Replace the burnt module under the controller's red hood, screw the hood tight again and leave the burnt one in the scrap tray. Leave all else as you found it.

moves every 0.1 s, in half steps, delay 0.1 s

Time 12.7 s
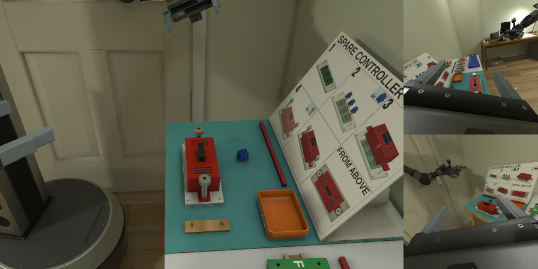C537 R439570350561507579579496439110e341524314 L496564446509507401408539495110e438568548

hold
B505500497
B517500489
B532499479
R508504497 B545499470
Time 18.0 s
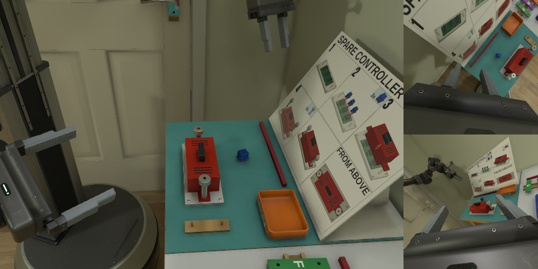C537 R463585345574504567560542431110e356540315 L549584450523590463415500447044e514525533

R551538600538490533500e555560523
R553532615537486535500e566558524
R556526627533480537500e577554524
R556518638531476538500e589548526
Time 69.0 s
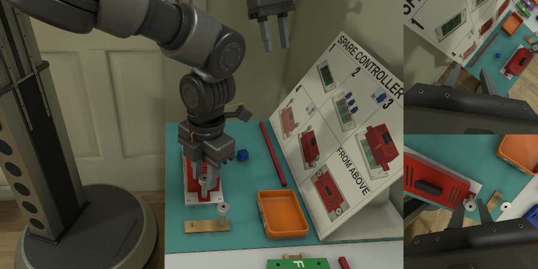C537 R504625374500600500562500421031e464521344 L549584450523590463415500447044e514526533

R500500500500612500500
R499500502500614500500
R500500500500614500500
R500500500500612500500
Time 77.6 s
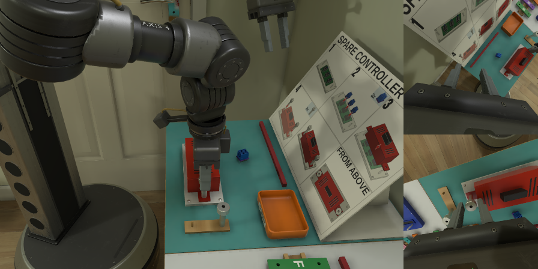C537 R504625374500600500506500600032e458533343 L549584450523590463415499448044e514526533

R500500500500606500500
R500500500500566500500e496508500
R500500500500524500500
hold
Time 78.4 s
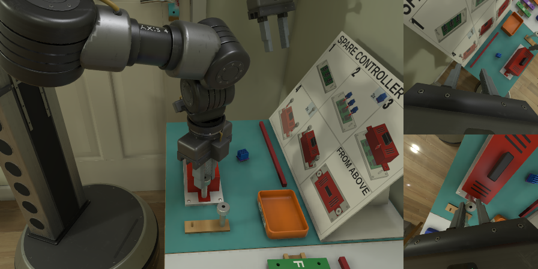C537 R504625374500600500563500578024e457535343 L549584450523590463415499447044e514526533

hold
hold
R501500498500454500500
R501500498500406500500
R501500498500388500500
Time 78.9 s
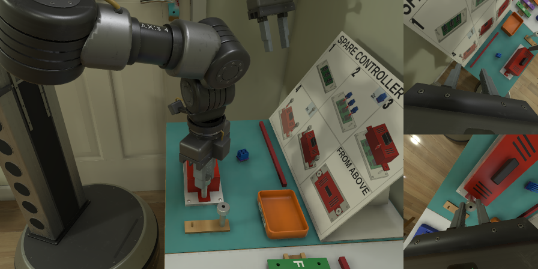C537 R504625374500600500543500590024e457534343 L549584450523590463415500447044e514526533

R501500498498388499500
R500500500498386499500e513470500
R500500500500386500500
R500500500500386500500
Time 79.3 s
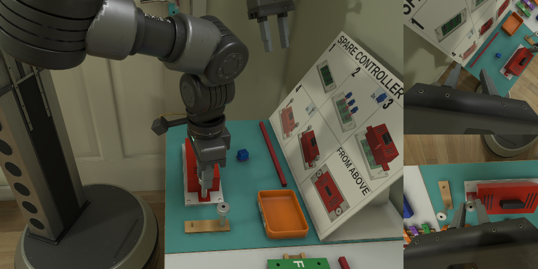C537 R504625374500600500462500593024e459529343 L549584450523590463415500447044e514526533

R500500500500386500500
R500500500500388500500
R500500500498386499500e515468507
R500500500498386499500
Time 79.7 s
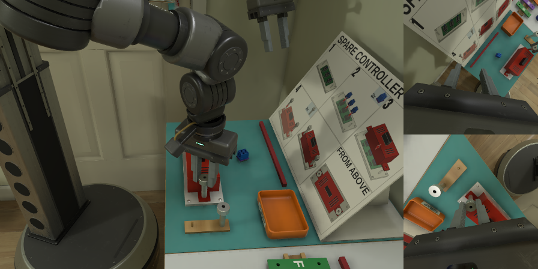C537 R504625374500600500406500534024e462524344 L549584450523590463415500447044e514526533

R500500500500388500500
R500500500500386500500
R498498499500386500500e514468508
R498500499500386500500
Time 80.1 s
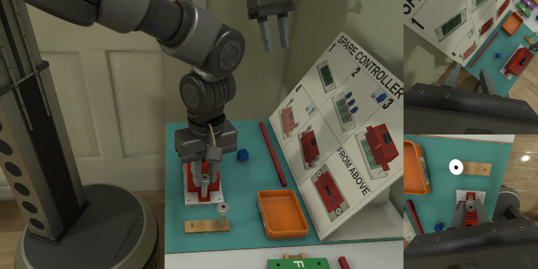C537 R504625374500600500412500453024e465518345 L549584450523590463415500447044e514525533

R498500499500388500500
R498500499500388500500e507488508
R498498499498386499500e500498500
R498498499500386500500e497504497
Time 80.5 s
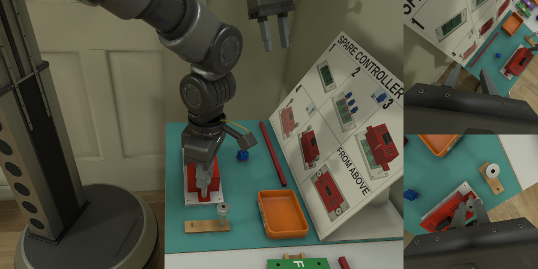C537 R504625374500600500476500403024e468513348 L549584450523590463415499447044e514526533

R498498499500386500500e497502497
R498498499500386500500e500500500
R498500499500386500500e500498500
R498500499500386500500e500500500
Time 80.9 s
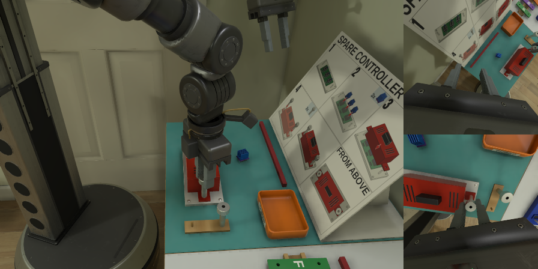C537 R504625374500600500556500417024e467514347 L549584450523590463415499447044e514525533

R498498499500388500500e500498500
R498498499500386500500e502498501
R498498499500396500510e497502497
R498498499500434500507
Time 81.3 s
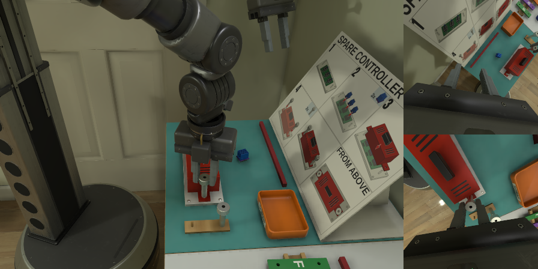C537 R504625374500600500599500486024e468513348 L549584450522590463415499447044e514525533

R499500497500476500500
R500500500
R502500501
hold
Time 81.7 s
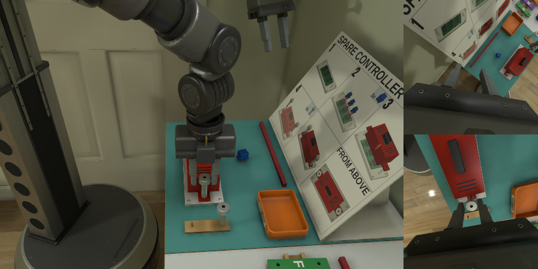C537 R504625374500600500600500506031e467513347 L549584450523590463415500448044e514525533

L499500502
hold
hold
R500498500500546500500 L501500498
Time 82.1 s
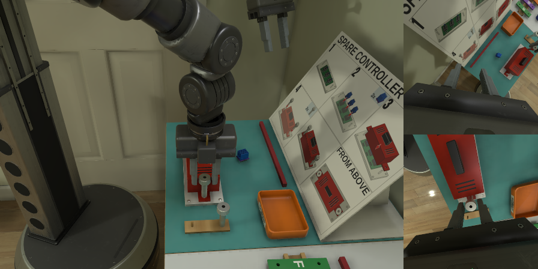C537 R504625374500600500600500506031e467513347 L549584450523590463415500448044e514526533

R500500500500592500500 L501500498
R498500499500612500500
R498500499500612500500
R500500500500614500500
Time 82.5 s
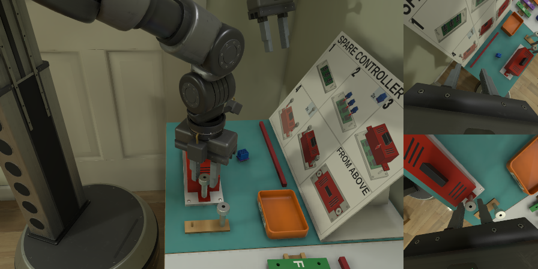C537 R504625374500600500583500445031e465517345 L549584450522590463415499447044e514526533

R500500500500614500500
R500500500500612500500
R500500500500614500500
R500500500500614500500
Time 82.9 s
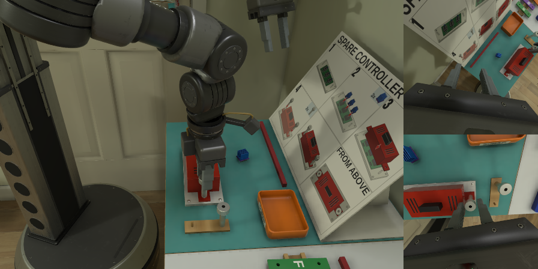C537 R504625374500600500515500401031e462524344 L549584450523590463415499447044e514525533

R500500500500612500500
R499502502500612500500
R500500500500612500500
R500500500500614500500
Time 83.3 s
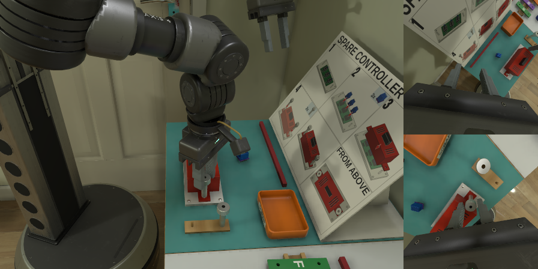C537 R504625374500600500436500423031e459529343 L549584450523590463415500447044e514525533

R498500499499614502500e497510503
R498500499499612502500e501502503
R502498501500612500500e500500500
R499500502500612500500e498504499
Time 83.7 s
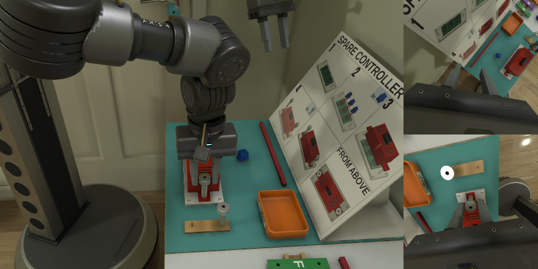C537 R504625374500600500400500496031e458532343 L549584450523590463415500447044e514526533

R500500500500612500500e500498500
R500500500500614500500e500500500
R500498500500614500500e502500501
R499500502500614500500e502500501
